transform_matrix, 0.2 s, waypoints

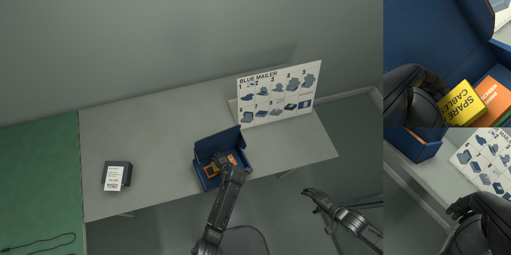R 275 -303 881, 7 10 -99, 97 21 9, 76, tips 13 -5 105, 18 84 105, 4 84 105, -10 84 102, -23 83 88. L 524 25 892, 3 0 -100, -99 -14 -3, 44, tips 12 -8 105, 17 -64 105, 3 -65 105, -11 -65 102, -23 -60 92. Base. Camera 274 190 1947, 40 -5 -92, -20 -98 -3
right matrix: -0.214 0.974 0.070 0.275 0.973 0.206 0.105 -0.303 0.088 0.090 -0.992 0.881; gripper: 0.076; thumb: 0.013 -0.005 0.105; index: 0.018 0.084 0.105; middle: 0.004 0.084 0.105; ring: -0.010 0.084 0.102; little: -0.023 0.083 0.088
left matrix: 0.137 -0.990 0.031 0.524 -0.991 -0.137 0.005 0.025 0.000 -0.031 -1.000 0.892; gripper: 0.044; thumb: 0.012 -0.008 0.105; index: 0.017 -0.064 0.105; middle: 0.003 -0.065 0.105; ring: -0.011 -0.065 0.102; little: -0.023 -0.060 0.092
base: 0.000 0.000 0.000

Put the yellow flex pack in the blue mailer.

right matrix: -0.214 0.974 0.071 0.275 0.973 0.206 0.105 -0.302 0.087 0.091 -0.992 0.882; middle: 0.003 0.084 0.106; ring: -0.010 0.083 0.102; little: -0.023 0.083 0.089
left matrix: 0.148 -0.989 0.016 0.531 -0.989 -0.148 0.007 0.026 -0.004 -0.017 -1.000 0.853; gripper: 0.029; thumb: 0.013 -0.039 0.098; index: 0.018 -0.048 0.102; middle: 0.004 -0.056 0.103; ring: -0.010 -0.060 0.102
